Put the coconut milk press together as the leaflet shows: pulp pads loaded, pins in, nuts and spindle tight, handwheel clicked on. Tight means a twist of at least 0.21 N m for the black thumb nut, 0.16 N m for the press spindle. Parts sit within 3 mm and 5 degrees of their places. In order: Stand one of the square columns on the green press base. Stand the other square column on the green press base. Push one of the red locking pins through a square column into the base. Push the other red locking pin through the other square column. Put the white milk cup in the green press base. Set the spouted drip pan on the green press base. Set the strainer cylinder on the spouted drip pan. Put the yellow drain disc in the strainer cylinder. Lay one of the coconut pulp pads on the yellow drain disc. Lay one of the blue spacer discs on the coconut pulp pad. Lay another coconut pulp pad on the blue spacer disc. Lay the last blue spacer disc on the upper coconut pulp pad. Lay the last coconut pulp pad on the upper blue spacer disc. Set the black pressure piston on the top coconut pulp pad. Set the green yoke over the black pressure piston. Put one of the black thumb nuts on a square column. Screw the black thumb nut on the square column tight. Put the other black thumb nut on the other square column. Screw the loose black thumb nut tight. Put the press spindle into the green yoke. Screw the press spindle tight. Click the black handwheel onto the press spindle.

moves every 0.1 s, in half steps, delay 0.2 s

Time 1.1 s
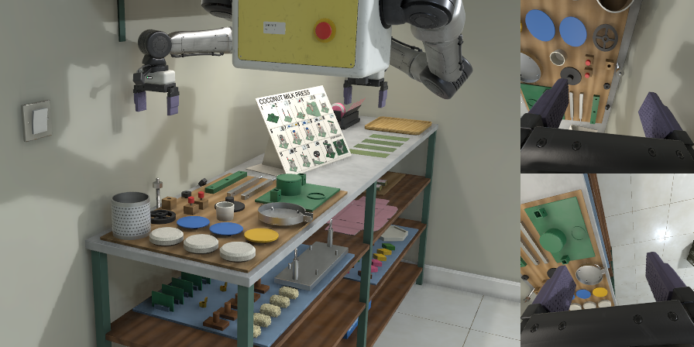C516 R579581742500600499589499455094e618549672 L434581704501600501410500544094e506532737

hold
L517504505499506498500
L542510513497514495500
L566516523498524493500
L581520529496530493500
L580518527496528493500
L567514521496524493500
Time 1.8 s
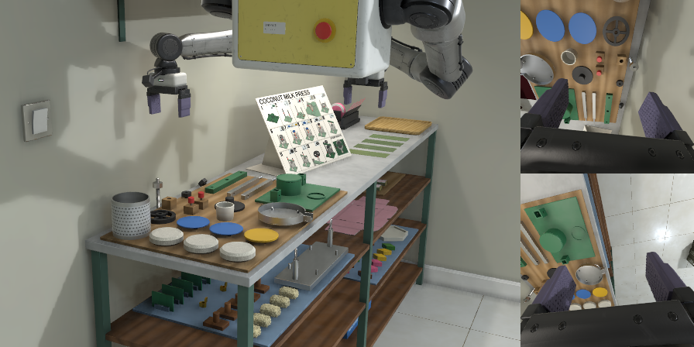C516 R579581742500600498589499455094e618549672 L445584707505600498417505556094e515531734

L540508514497516495500
L515504506
hold
hold
hold
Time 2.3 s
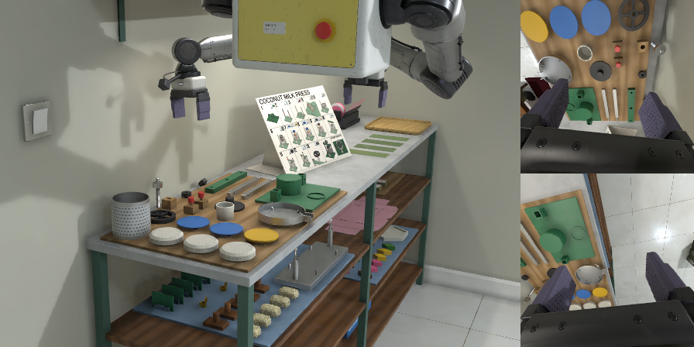C516 R579581742500600498589499455094e618549672 L457586711508600495427510568094e531529727

R500506500 L500504500
R500518500e500518500 L500518500e500518500
R500534500e500534500 L500534500e500536500
R501546498e500544500 L500546500e501546498
R500548500e499544498 L500550500e501546498
R500546500e498542499 L500546500e500544500
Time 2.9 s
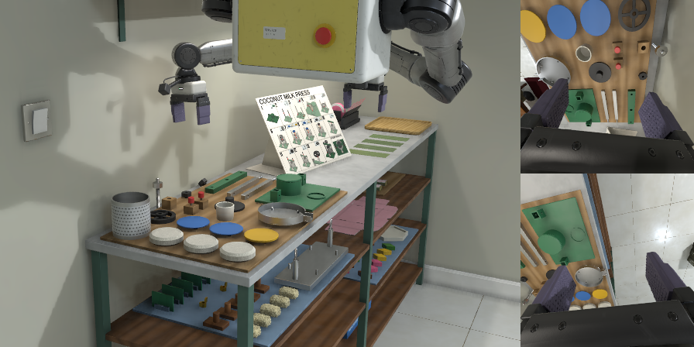C516 R580586742500600498589499455094e618553672 L457591711508600495427510568094e531533727

R500542500e500540500 L500540500e500540500
R500538500e500540500 L500538500e500540500
R500534500e500538500 L500536500e499538502
R500524500e501534502 L500526500e499530504
R499510502 Le499516502
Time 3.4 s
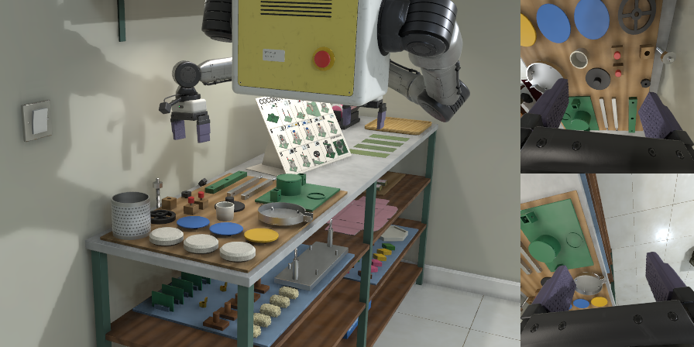C516 R580598742500600498589499455094e618565672 L457603711508600495427510568094e531545726

hold
hold
hold
R501502498
B500500501
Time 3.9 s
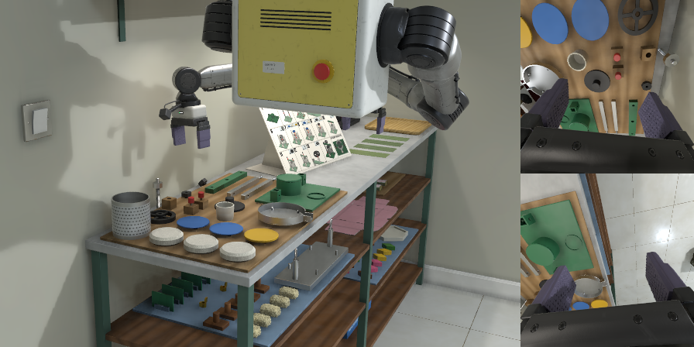C516 R579601743500600499589499455094e618569673 L457606711508600495427510568094e531549727

B500500505
B500500513
L498500499 B500500523
B500500533
B500500541
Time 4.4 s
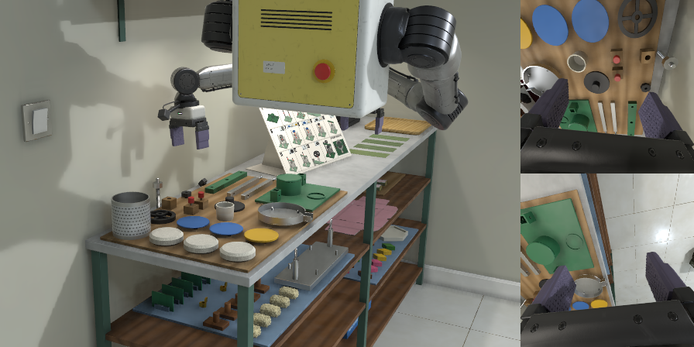C516 R577601743500600498590499456094e617569674 L456606710508600495426510566094e529549727

B500500549
B500500556
B500500562
B500500567
B500500572
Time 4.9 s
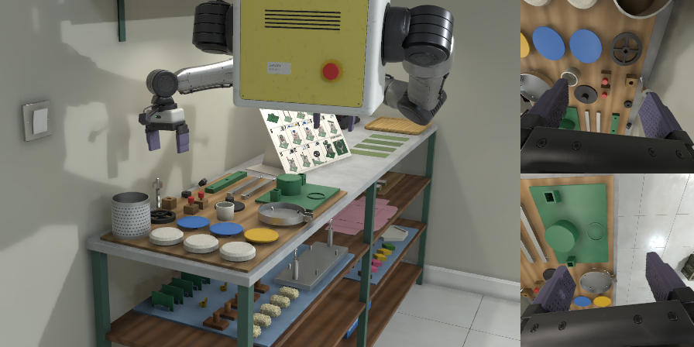C516 R555601750500600498596499472094e606569688 L441606696509600496416510553094e510549725

B500500576
B500500578
B500500579
B500500580
B500500579
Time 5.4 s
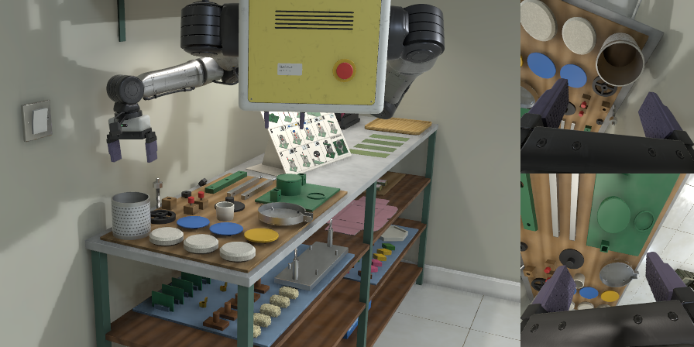C516 R517601751501600499600499500094e583569706 L422606668510600499404510527094e480549715

B500500578
B500500574
B500500570
B500500566
B500500560
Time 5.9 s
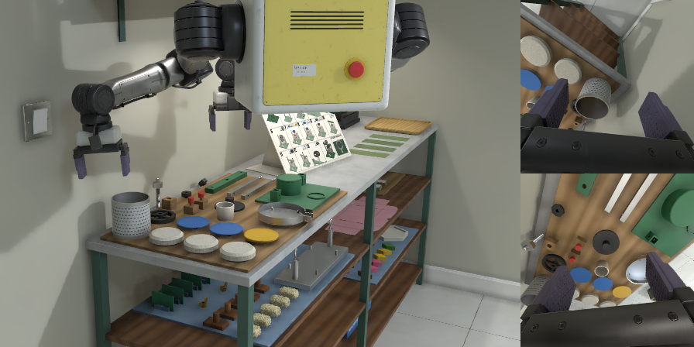C516 R477601742501600499596499530094e554569718 L411606634510600502400510498094e453549696

B500500553
B500500546
B500500538
B500500529
B500500520
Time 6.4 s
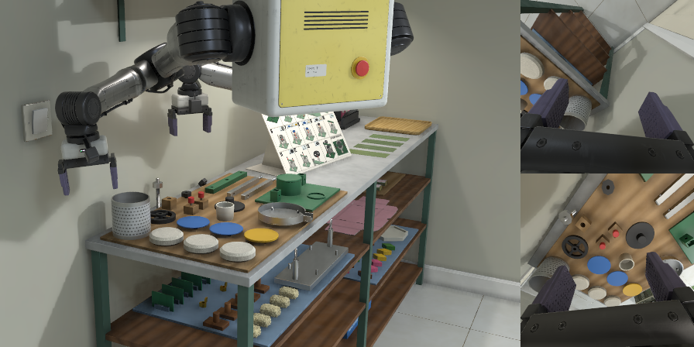C516 R451601727501600499587499550094e530569721 L410606607509600504403510476094e437549678

B500500511
hold
hold
hold
hold
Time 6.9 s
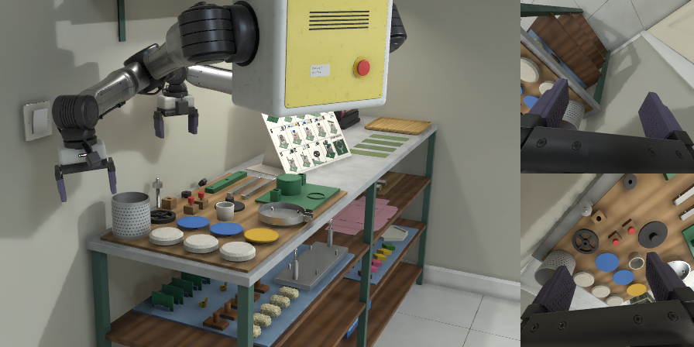C516 R444601722501600499583499556094e523569721 L411606599509600505405510469094e433549671

hold
hold
R499500502500498500500
R501500504499494502500
R500502508499492502500e502506499
R501502511499488502500e503510495
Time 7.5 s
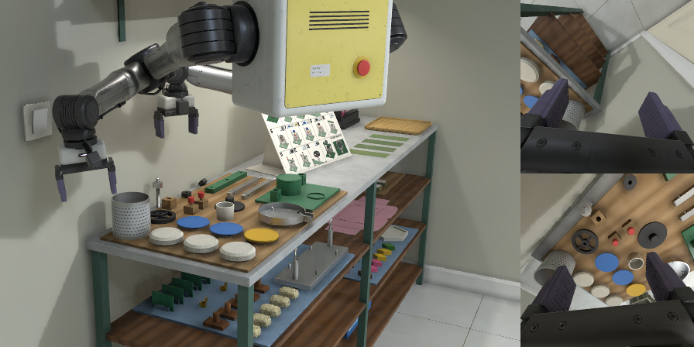C516 R444601722501600499582500557094e523569721 L411606600509600505405510470094e433549671

R501502513499484504500e505510495
R501504519499480504500e507510496
R504508524501478504500e507512496
R504506524500474506500e509514496
R507508529500470506500e511516497
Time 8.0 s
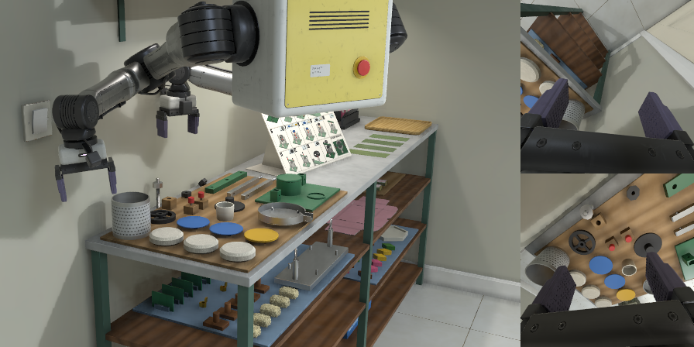C516 R444602726498600498573502568094e525571720 L411606600509600505405510470094e433549671

R508510531502468507500e512518495
R512512534503466505500e512518493
R515514537503464505500e512518493
R518518542505464505500e515520491
R521520545507462506500e517520492
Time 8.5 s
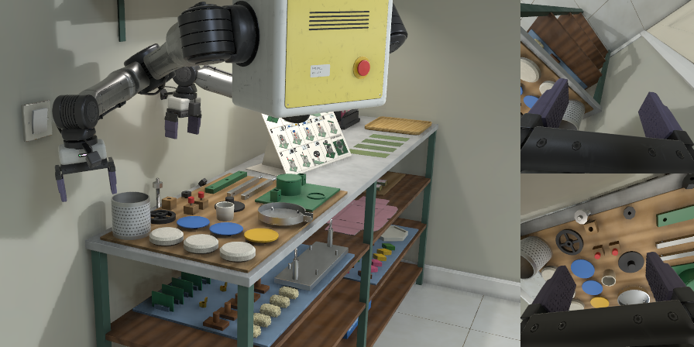C516 R447605735493600498549505587094e528576719 L411606600509600505405510470094e433549671

R526524544505458505500e517522490
R532526545505458503500e517524490
R536530546508458502500e519524490
R540532545508456502500e519522489
R544534544508456500500e521522489
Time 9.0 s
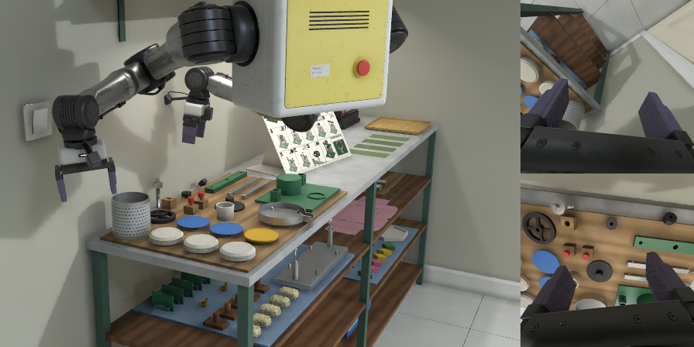C516 R454611748489599499512502599094e532581716 L411606600509600505405510470094e433549671

R549536544508458500500e521522489
R551538542509458498500e520524487
R554540539509456498500e520522487
R555542535507458496500e520522487
R557542533505460495500e519518489
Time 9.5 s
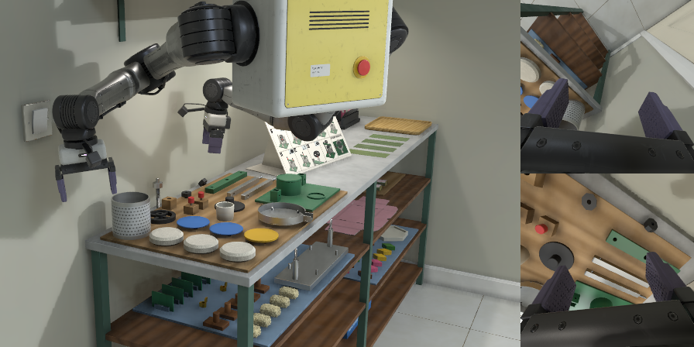C516 R467621760489599502471495596094e538587713 L411606600509600505405510470094e433549671

R560540532505460495500e519518489
R561540528506462493500e520518487
R559540521504464493500e518518488
R557538519502466494500e518516488
R556534516502468494500e517514490
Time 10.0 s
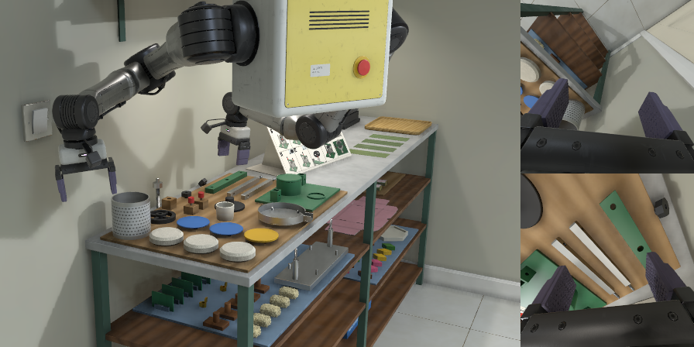C516 R483633769493600503437493577094e543593710 L411606600509600505405510470094e433549671

R552532514502470494500e515512489
R547530510502474494500e513512491
R543526509502476494500e513510491
R537522508499480496500e510508492
R530518504499484496500e508506494
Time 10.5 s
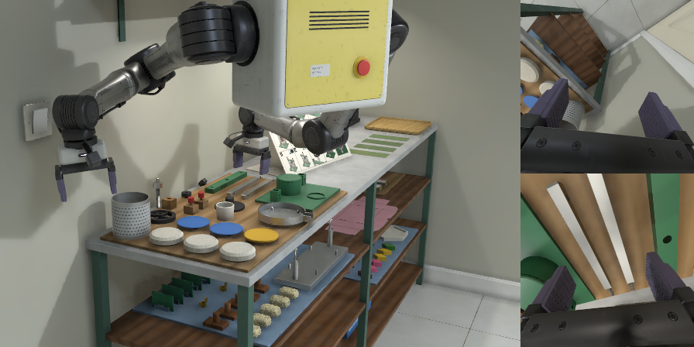C516 R497642773497600502417496556094e548597707 L411606600509600505405510470094e433549671

R524516502501486496500e508506494
R518512503501490498500e505504495
R512506501
R504502501500498500500
hold
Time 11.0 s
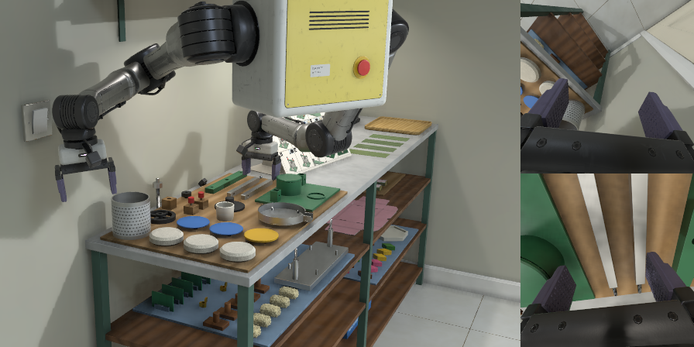C516 R504646774500600502411499545094e550598705 L411606600509600505405510470094e433549671

hold
R500498500501500498460
R500498500501500498460
R500500500500500500460
hold
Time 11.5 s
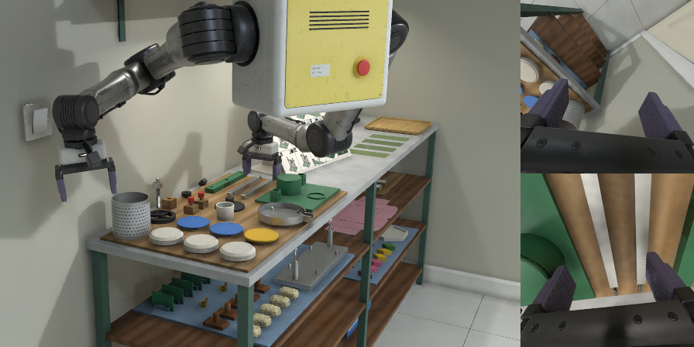C516 R504646774500600502410499544094e550598705 L411606600509600505405510470094e433549671

R500500500500500500460
R500500500500500500460
R500500500500500500460
R500500500500500500468
hold
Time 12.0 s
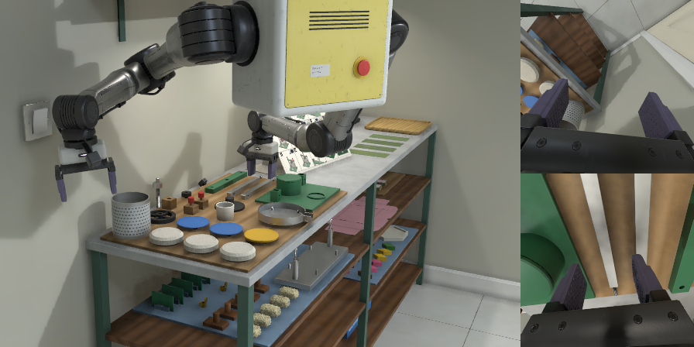C516 R504646774500600502410499544057e550598705 L411606600509600505405510470094e433549671

hold
hold
hold
hold
R499510498
R497524495
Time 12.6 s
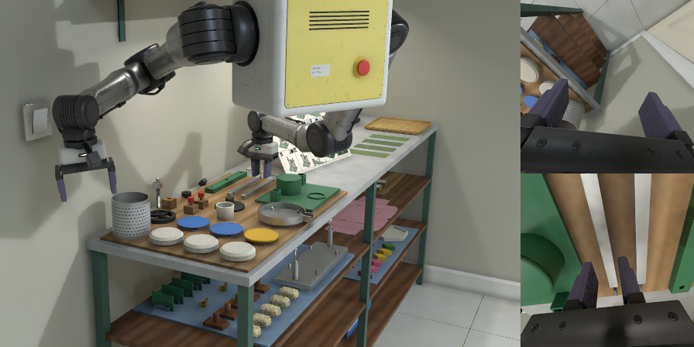C516 R504646774500600502410499544029e550598705 L411606600509600505405510470094e433549671

R497534495498500499500
R499536498
R500532500
R502530501
R502520501
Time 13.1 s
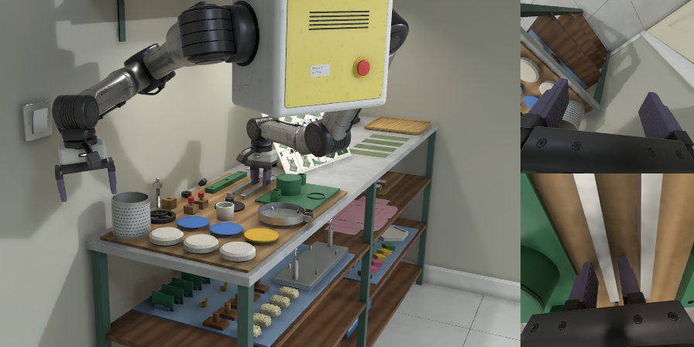C516 R504654773501600501410500544029e549598706 L411606600509600505405510470094e433549671

R500508500
hold
R500500500500500500479
hold
hold
hold
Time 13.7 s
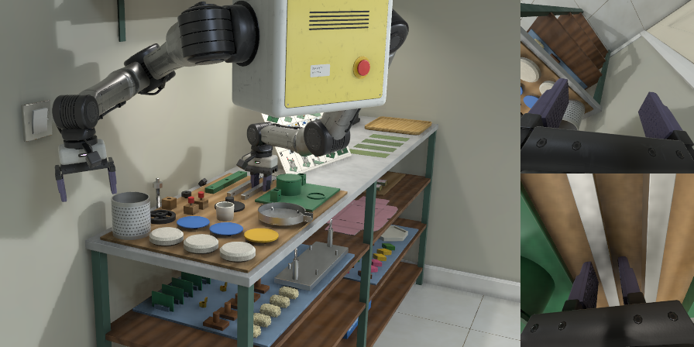C516 R504657774500600501410500544029e549598706 L411606600509600505405510470094e433549671

hold
hold
hold
R500488500
R500468500
R498456499
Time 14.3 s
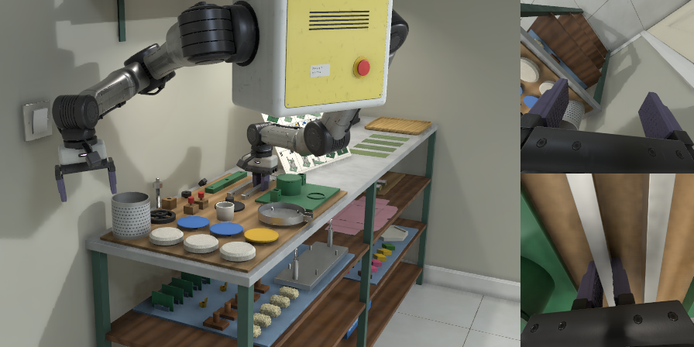C516 R504657774500600501410500544015e549598706 L411606600509600505405510470094e433549671

R498452499
R500466500
R499486502
hold
hold
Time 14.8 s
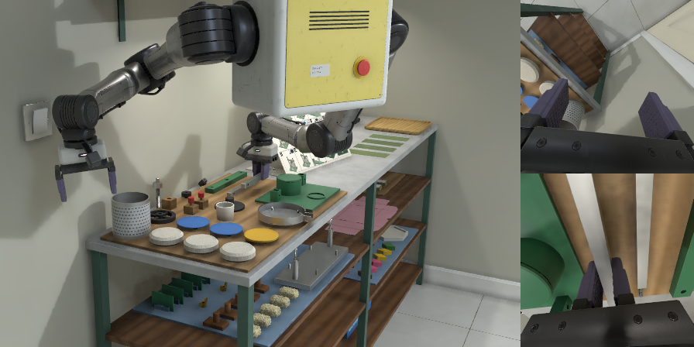C516 R504647773500600501410500544015e550599705 L411606600509600505405510470094e433549671

R500496500502500499500 L497498497
R501486502510500494500 L480492482
R503472503519500490500e506512483 L462486463
R509452506533500484500e514518477 L450484439
R516436508545500477500 L452488423
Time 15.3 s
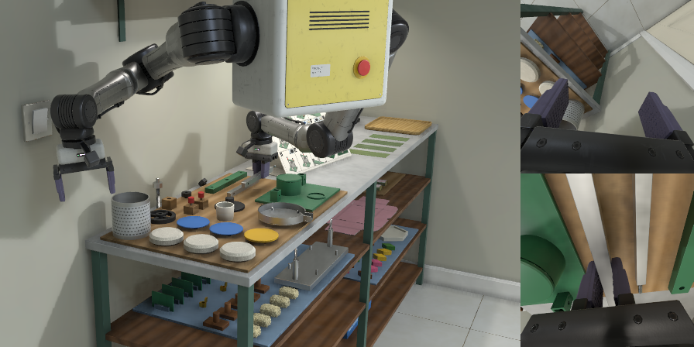C516 R504646774502600505410500544015e551599705 L409606598509600505405510469094e431549670

R526428513552500474500 L469500413500502500500
R535426515555500473500 L492516411
R544426513555500471500 L522534417
R548428513555502471500 L545546431
R556434515557502471500 L566552453
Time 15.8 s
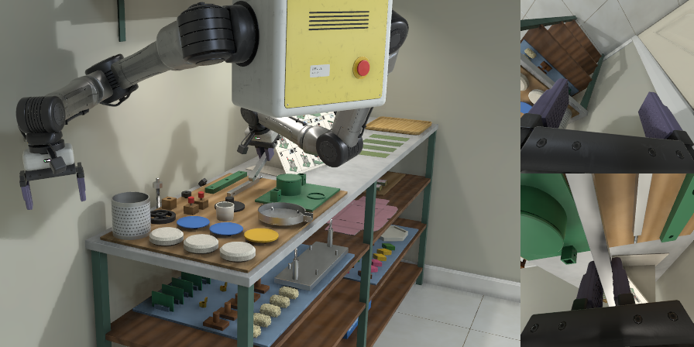C516 R509628776522586545410500544015e559603701 L400605577509599505405510470094e412555653

R562438516557500471500 L577554474
R568448516555500471500 L584552493
R571460514555500473500 L583548507500502500500
R567484513552498474500 L569538514
R558506509548500475500 L552528515
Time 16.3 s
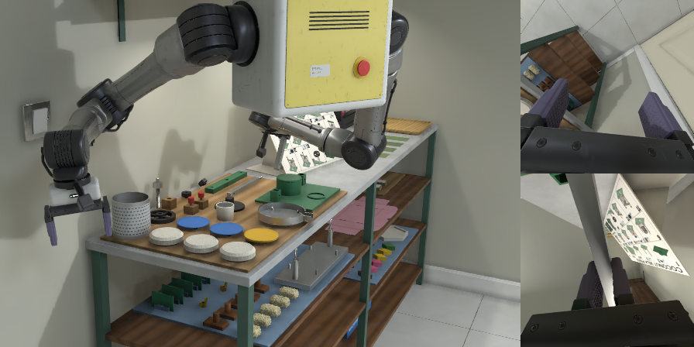C516 R525611778541543581411501545015e576604701 L417619566509600505405510470094e412569643

R534518505536500480500 L527514509
R512520501524500488500
R504514501512500495500 L498498501
hold
hold
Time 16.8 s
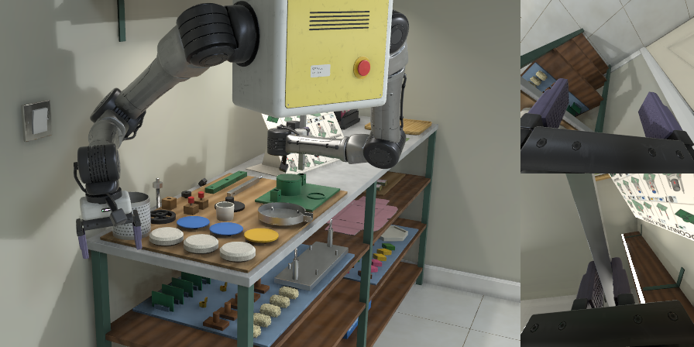C516 R537612780545500590410501545015e588603701 L429625568508600505405509471094e417573645

hold
hold
hold
R499510502
R499520504502498501500
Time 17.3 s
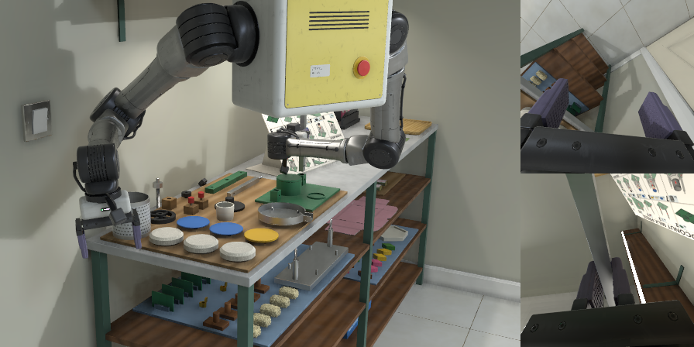C516 R537613780544499590410501544015e588603701 L429625569509600505405510471094e417573645

R499520502
R500518500
hold
R500504500
hold
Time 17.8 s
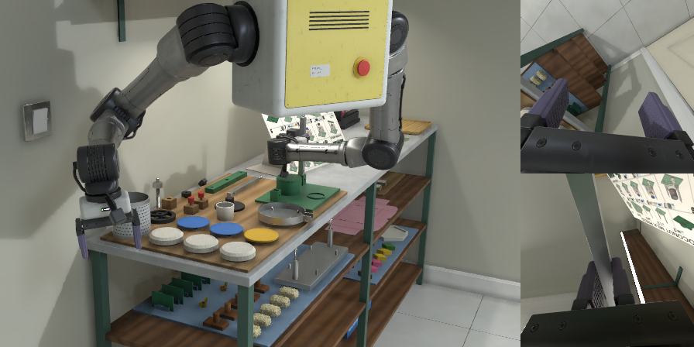C516 R537617780544498590410500544015e587603700 L429625569509600505405510471094e417573645

hold
R500514500
R500526500
R500530500
R500528500500500500515
R500516500500500500514
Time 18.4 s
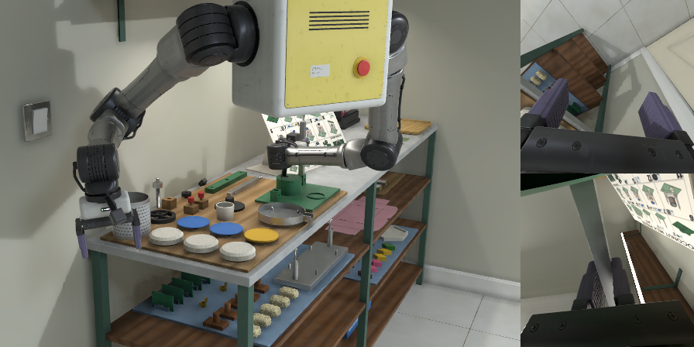C516 R537621780544498590410500544015e586604700 L429625569509600505405510471094e417573645

R500504500
hold
hold
hold
hold
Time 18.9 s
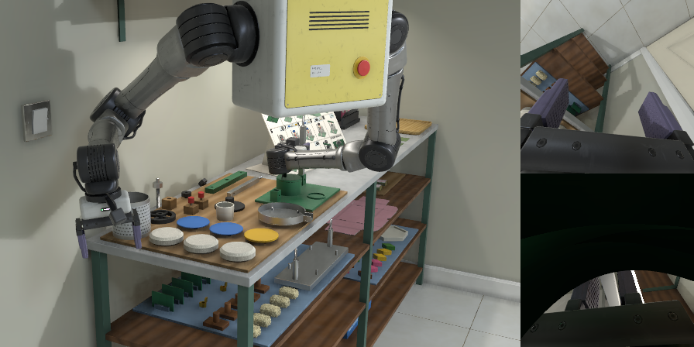C516 R537624780544498590410500544029e585604699 L429625569509600505405510471094e417573645

hold
hold
hold
hold
hold
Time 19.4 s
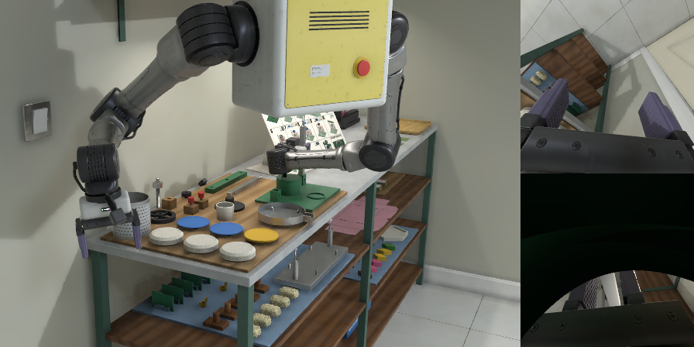C516 R537624780544498590410500544029e585604699 L429625569509600505405510471094e417573645

hold
hold
hold
hold
R490500477
R477500455498500501500
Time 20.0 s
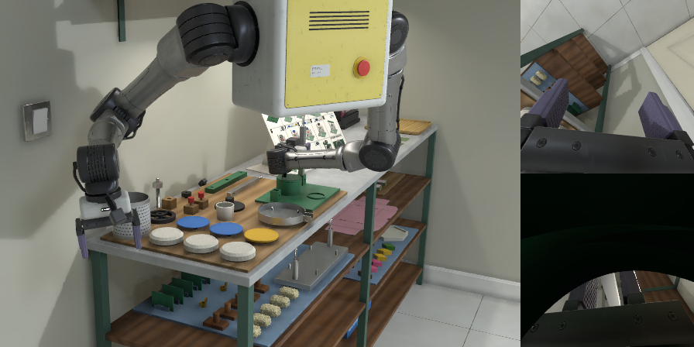C516 R537624780544498590410500544029e585604699 L429625569509600505405510471094e417573645

R464502449486500507500
R453498459472500513500
R442494475460500521500
R431496486450502524500
R424496499446500525500
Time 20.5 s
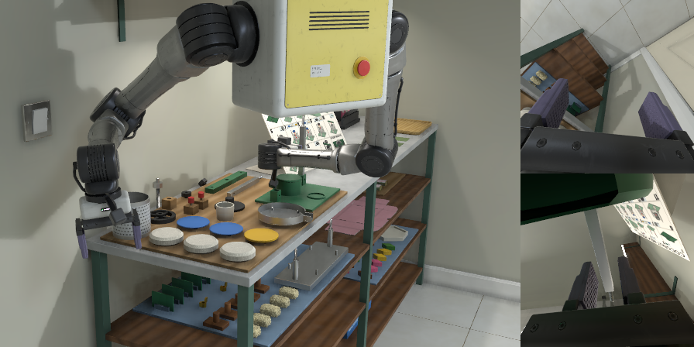C516 R528624770543515589410500543029e582607694 L429625569509600505405510471094e417573645

R423498511445500527500
R429506519445500527500
R430514523447500528500
R433524526447500528500
R440536526445500527500
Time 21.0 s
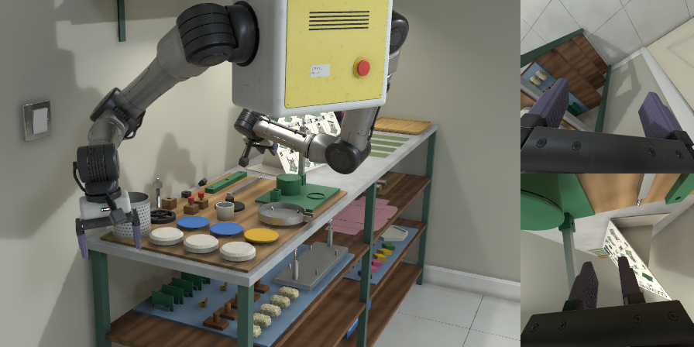C516 R508624773533566567410500544029e563606696 L429625569509600505405510471094e417573645

R451550522445500527500
R463562517448500526500
R475564508450500524500
R483560502455500523500
R490546497466500518500
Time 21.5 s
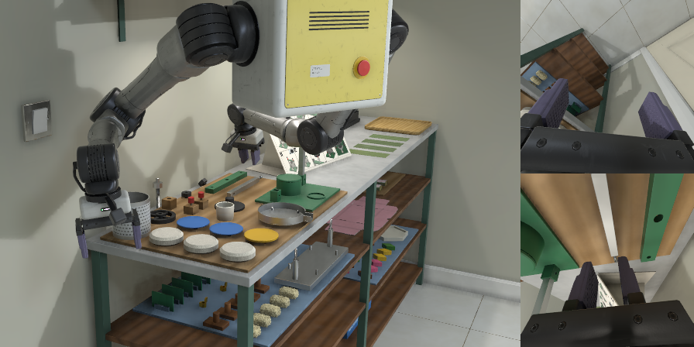C516 R494637780512596524410500544029e544596706 L429625569509600505405510471094e417573645

R497528497479500511500
R499514498490500506500
hold
hold
hold
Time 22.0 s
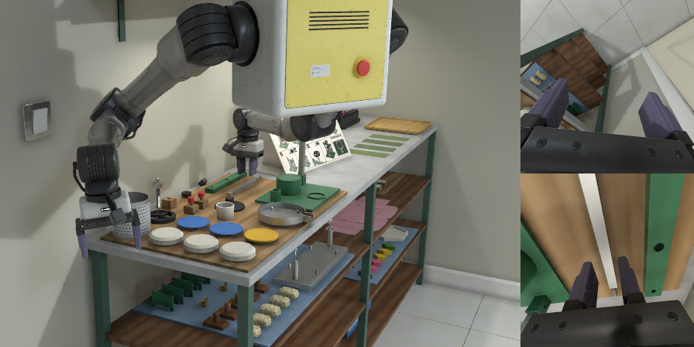C516 R492646779500600501410499544029e539589712 L429625569509600505405510471094e417573645

hold
R501500502
R503500503
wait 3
R499516498
R499532496
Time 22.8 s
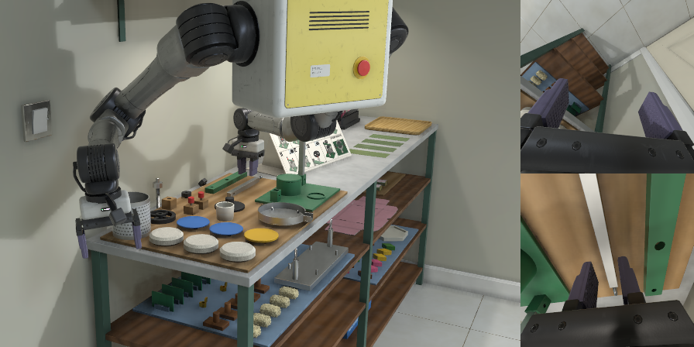C516 R493646780500600502410499544029e540589712 L429625569509600505405510471094e417573645

R499538496
R499536498
R500532500
R500526500
R500514500
